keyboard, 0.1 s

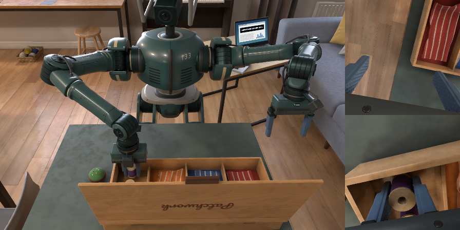R -138 710 581, 0 100 0, 100 0 2, 31. L 357 544 605, 0 98 -18, -100 0 -2, 100. Base. Camera 746, 0 62 79, 100 0 0

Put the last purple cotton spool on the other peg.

R> f4 x31
